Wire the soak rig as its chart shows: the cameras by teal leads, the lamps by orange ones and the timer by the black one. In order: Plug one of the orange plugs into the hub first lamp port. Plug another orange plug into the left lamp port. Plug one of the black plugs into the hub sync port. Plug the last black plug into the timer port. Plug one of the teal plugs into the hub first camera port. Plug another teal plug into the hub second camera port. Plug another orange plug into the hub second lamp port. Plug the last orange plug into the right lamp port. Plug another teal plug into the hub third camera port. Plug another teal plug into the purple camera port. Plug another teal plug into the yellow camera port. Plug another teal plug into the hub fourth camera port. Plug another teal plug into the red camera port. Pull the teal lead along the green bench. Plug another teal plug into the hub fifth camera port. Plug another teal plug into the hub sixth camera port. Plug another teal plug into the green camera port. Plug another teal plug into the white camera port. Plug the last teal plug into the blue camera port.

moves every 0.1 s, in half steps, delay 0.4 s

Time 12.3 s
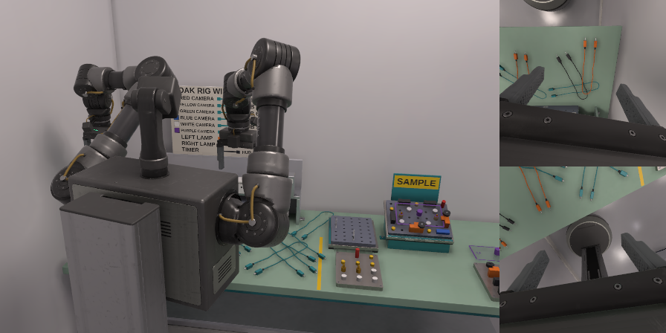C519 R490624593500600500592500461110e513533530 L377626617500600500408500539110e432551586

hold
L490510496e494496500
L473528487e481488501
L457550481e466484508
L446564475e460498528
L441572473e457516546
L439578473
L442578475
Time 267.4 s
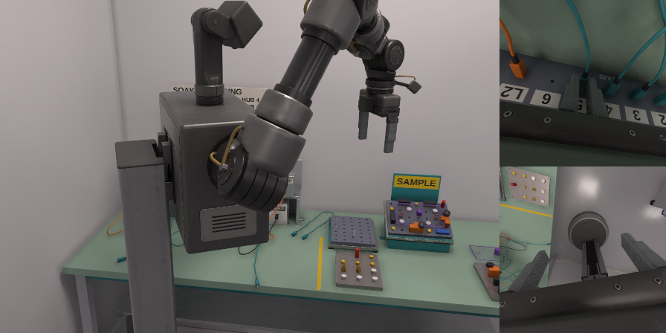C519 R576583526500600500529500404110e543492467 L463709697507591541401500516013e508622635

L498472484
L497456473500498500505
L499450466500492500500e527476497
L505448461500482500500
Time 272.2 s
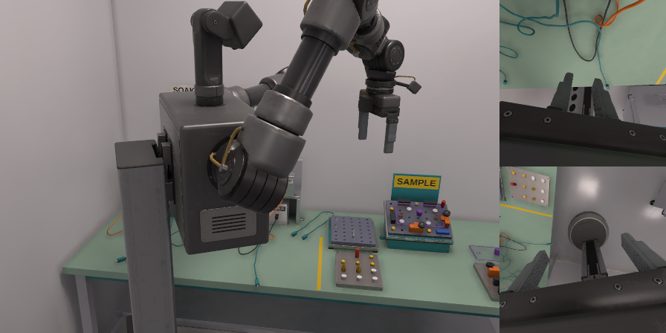C519 R576583526500600500529500404110e543493467 L504672653479591466585500448030e531564632

B505500498
B516500491
B531499482
B543499475
L518502501 B549499472
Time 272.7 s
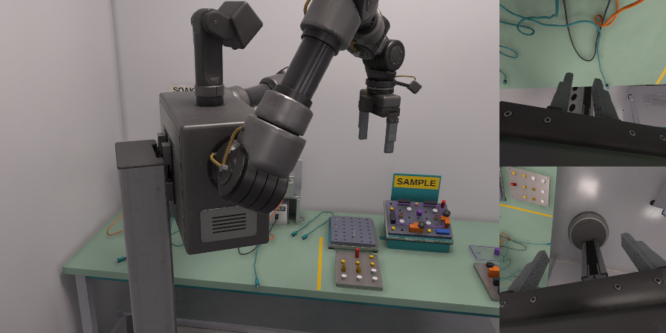C519 R576583526500600500529500404110e544493468 L505672653479591466585500447030e532564632

L513502499 B550499472
R501500497 B544499475
B531499482
R481492497 L484494498 B515500491
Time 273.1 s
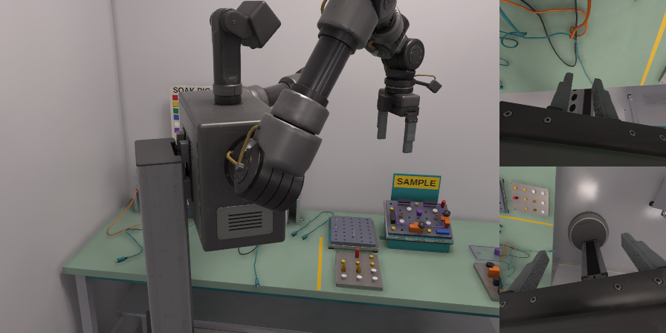C519 R595583523500600500523500403110e558493467 L532672655476591467581500442030e557564632

hold
hold
hold
hold
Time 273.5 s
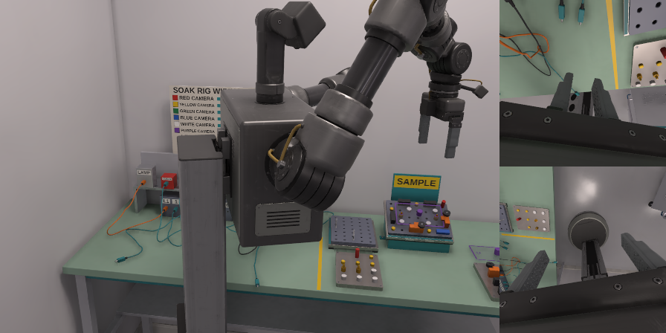C519 R612584519499600500517500401110e569493465 L556672654473591469578501437030e578564630

hold
hold
hold
hold
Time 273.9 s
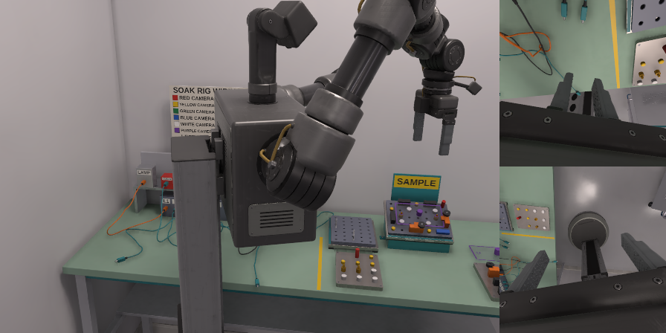C519 R608582520501600500517500402110e569493465 L552672654475592469578500437030e577564630

hold
hold
L506522508
L508548518
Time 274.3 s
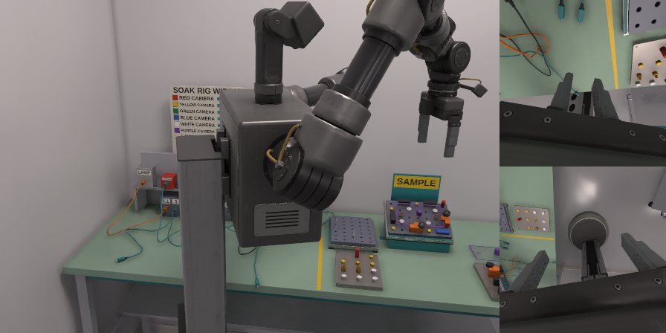C519 R610583519500600500517500401110e569493465 L554672654474591468578500437030e578564630

L507574527500498500500e485578526
L506588534e481608523
L507596536e471622525
L507598536500498500500e455620527
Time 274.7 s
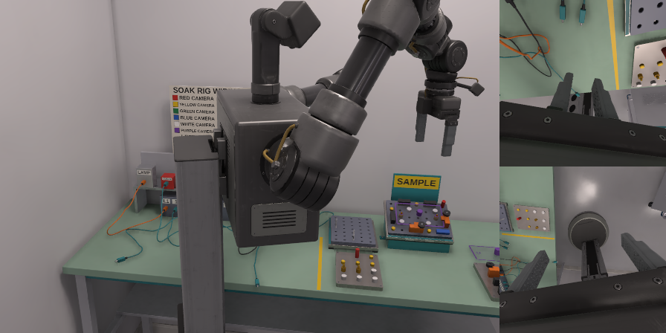C519 R610583519500600500517500401110e569493465 L554676656474591468578500437030e576568632

L508584529e450602530
L505564522e452576526
L503536512501498497500e469542515
Le489516505
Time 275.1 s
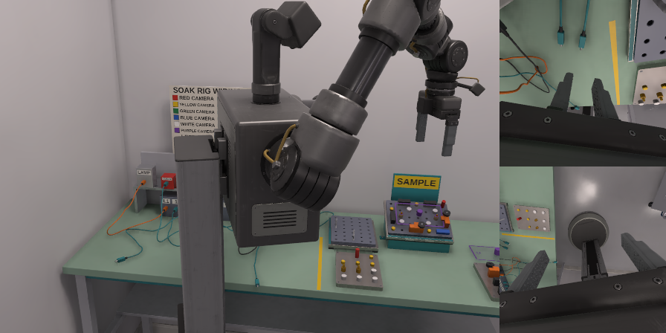C519 R609583520500600500517500401110e569493465 L556694663474591468579500438030e570590637

hold
hold
hold
hold
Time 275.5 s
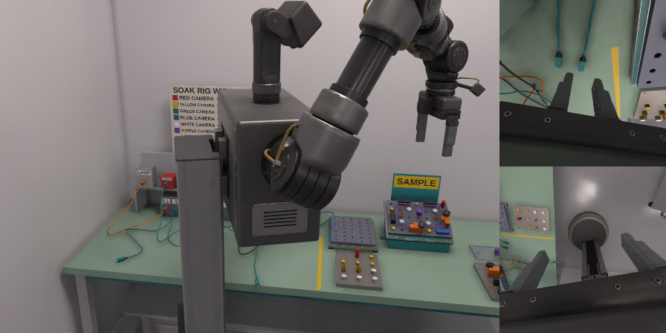C519 R609583520500600500517500401110e569492465 L556703666475591467579500439030e564600641

L492522492500498500493
L484542483
L483550479500498500500e491548489
L486546482500498500500e489544489
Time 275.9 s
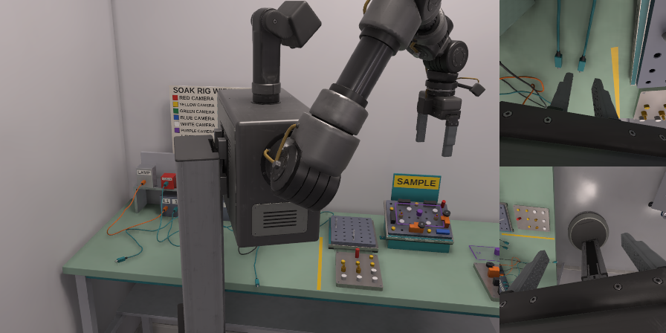C519 R609583519500600500517500401110e569492466 L556703666475591468579500439030e564600641

L490538487e487534495
L494530492e485524500
L496526495e483524501
L495526498e483524501
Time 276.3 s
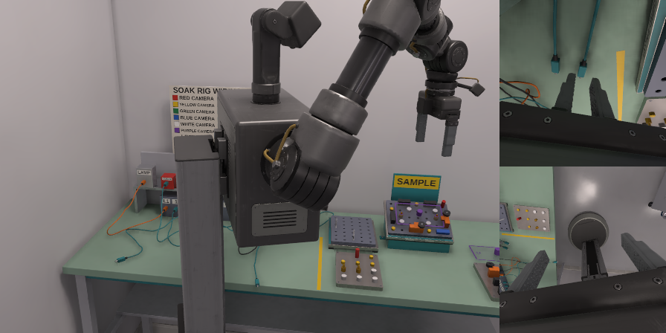C519 R609583520500600500517500402110e569493465 L553712662475591467580500440023e562608639

L497516499e489516500
hold
hold
L501500497500498500477
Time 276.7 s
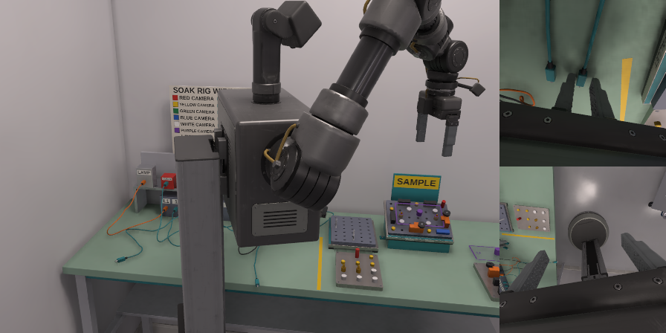C519 R609583520500600500517500401110e569493465 L552718661475591467580500440023e559613639

hold
hold
hold
hold
hold
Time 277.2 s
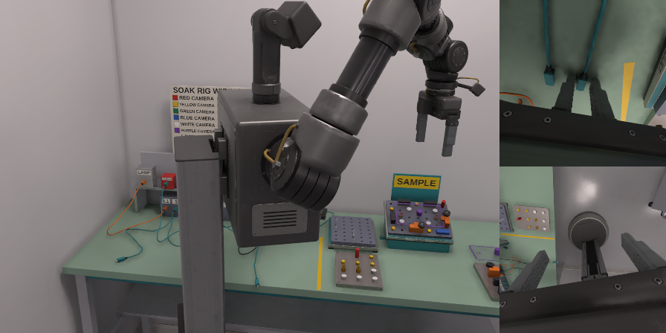C519 R609583519500600500517500401110e569493465 L552718661476591467581500441022e558614639

hold
hold
L499500498
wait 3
L500472500
L499442498
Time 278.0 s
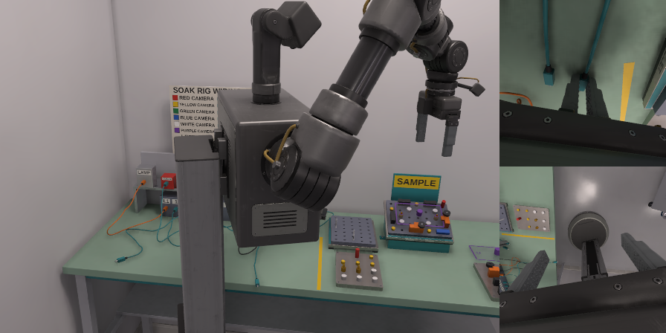C519 R609583520500600500517500401110e569493465 L552719661476591467581500441012e558614639

L500420494503496501500
L499416483505488502500
L500416470509478505500
L498418460511468506500
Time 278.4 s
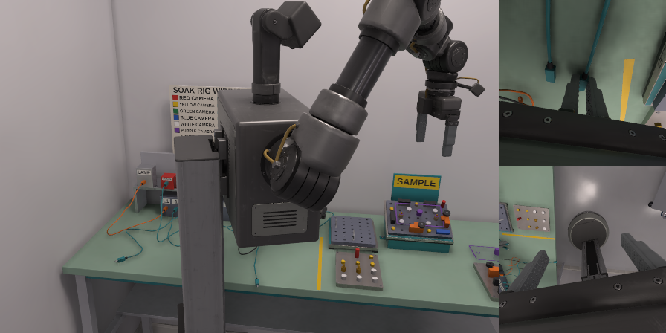C519 R609583520500600500517500401110e569493466 L552713661476591467581500441012e563609637

L499420455515464509500
L499422455513462510500
L498424453514464512500
L498426453512462512500
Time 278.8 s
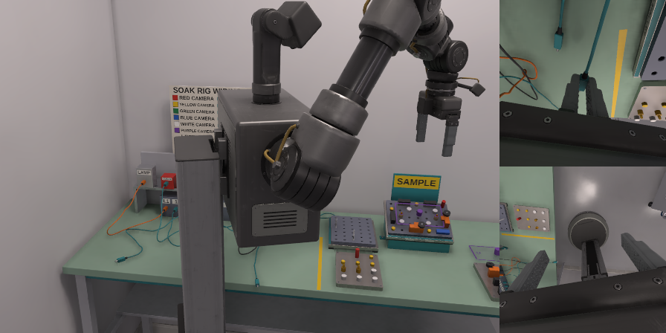C519 R609583519500600500517500401110e569493466 L552697656479593470588505453012e576596629

L500424452512462512500
L500422452510462513500
L499422451509464516500
L498420453509462516500
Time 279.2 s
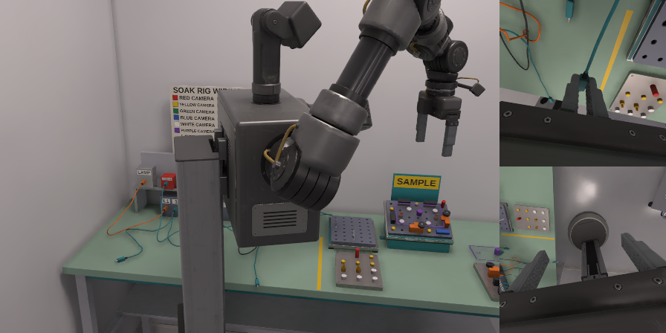C519 R609583520500600500517500401110e569493466 L552682647480594474597514478012e585583618

L498416453506462515500
L498412453506462515500
L499408451504462516500
L500406452504462514500e495402457
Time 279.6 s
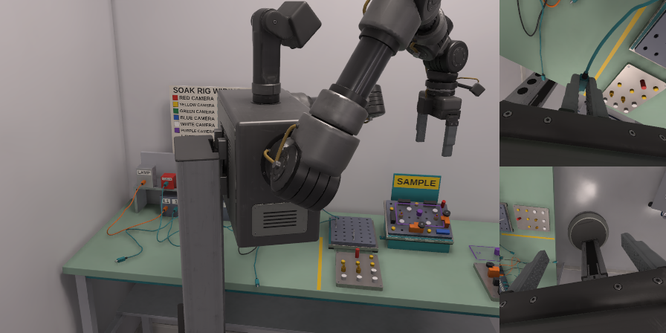C519 R609583520500600500517500401110e569493466 L552666638478594476597524506012e591570607

L500402452501462513500e483386464
L498396453501460513500e474386463
L499392455500460511500
L499390455499462509500
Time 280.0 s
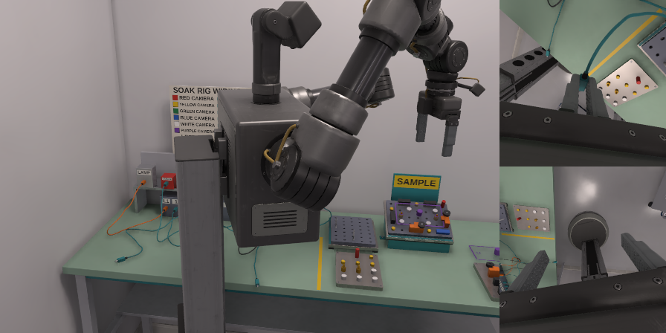C519 R609583520500600500517500401110e569493466 L551648628476593473589532532012e592554597

L499388457499464507500
L500386459499464507500
L502386462500464504500e433394454
L500386463500464504500e415384453
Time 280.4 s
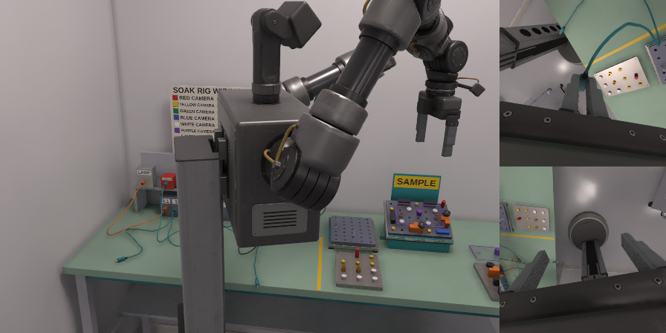C519 R609583520500600500517500401110e569493466 L551626619478592468575537555012e586533589

L496386465498464505500e410394455
L492388464498464505500e403406456
L481398471497462508500e398414469
L470414480496462510500e407430485
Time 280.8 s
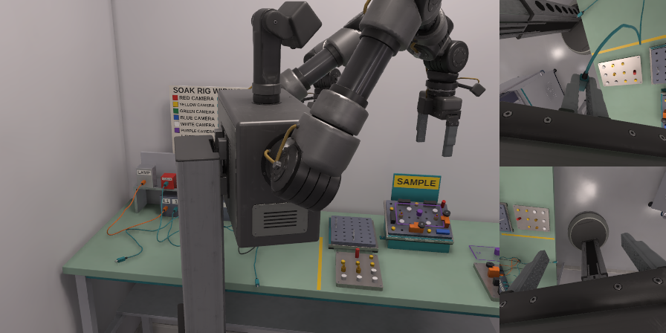C519 R610583519500600500517500401110e569493466 L551604611484592464557538572012e573512579

L451438492491464515500
L436458503489464515500e461476525
L419482514485466517500e483492548
L408500523484468518500
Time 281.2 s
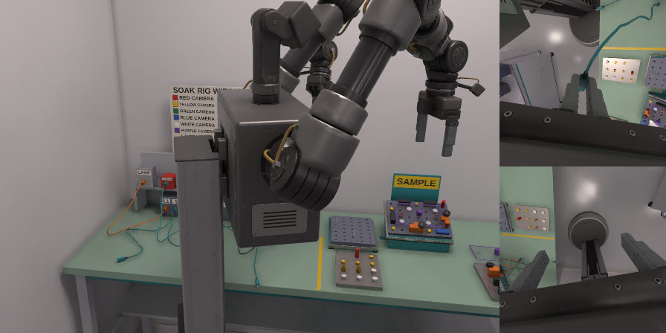C519 R609583519500600500517500401110e569493466 L548583605490591459535542584012e554495572

L400516531481468517500
L396528537482468514500
L400540540485470511500
L406550544490470508500e480532630
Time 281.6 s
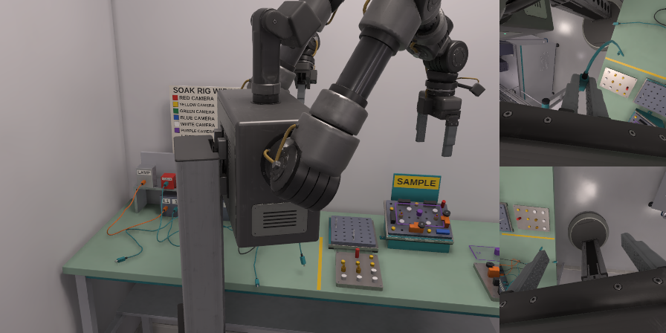C519 R609583519500600500517500401110e569493465 L533578607492585449509552585012e548491580

L412562550496466506500e458532633
L420572553503464501500e436532631
L430580555508464499500e423534621
L440586558514464498500e414532605
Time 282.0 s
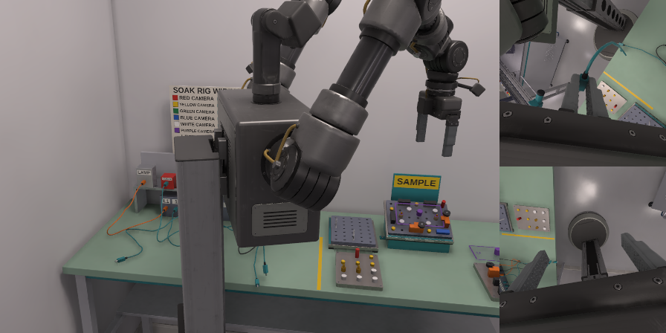C519 R609583520500600500517500401110e569493465 L513585615499579438487561578012e546496604

L450590558519464499500e413534588
L459592556523466499500e426546583
L465592556526466500500e442558579
L467592557529466501500e450568577
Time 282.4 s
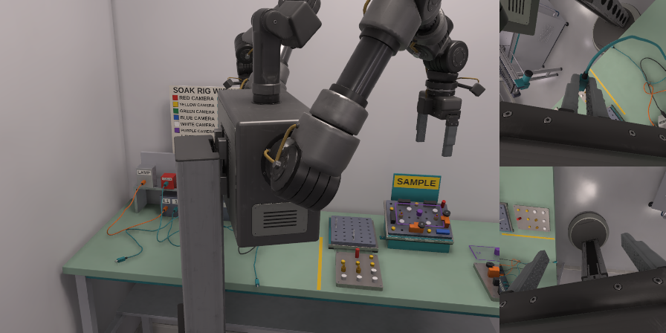C519 R609583520500600500517500401110e569493465 L500600625515580443467559574012e531502628

L468592559529468501500e452572572
L468594559529468501500e450578567
L466594560527468502500e453586563
L464594559528468504500e455590558
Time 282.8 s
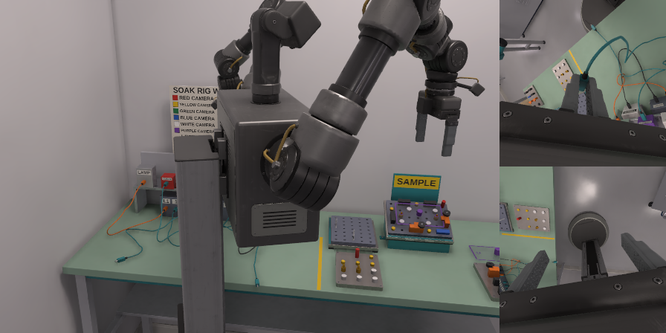C519 R609583519500600500517500401110e569493465 L493618636528588461450548572012e518512645

L464596559530468505500e448584548
L466598560531468507500e452588542
L465596562531468507500e457592537
L463596561530470509500
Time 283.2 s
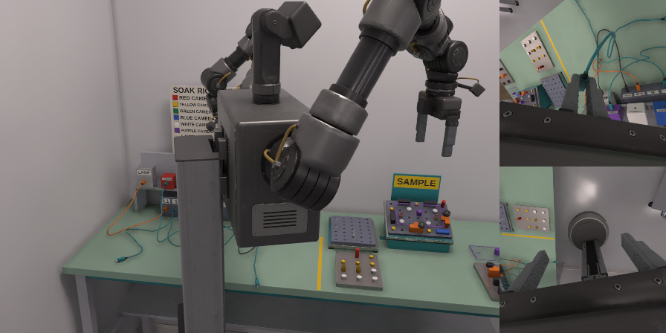C519 R609583520500600500517500401110e569493465 L487637648533593483435536567012e508529657

L463598561531470511500
L463600561531470511500
L463600563529470512500e467582514
L466594560527472513500
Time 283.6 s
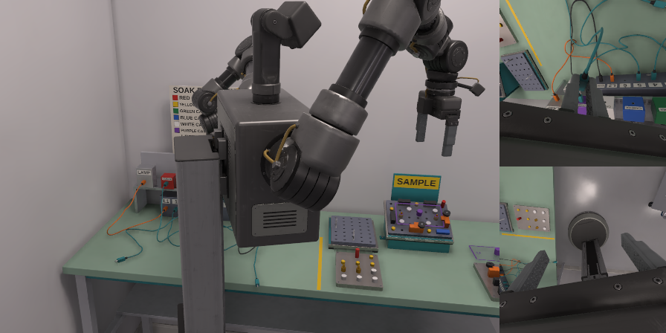C519 R609583520500600500517500401110e569493465 L480656660531595508420521556012e499546665

L478560540519482509500
hold
hold
L497498499501500502500
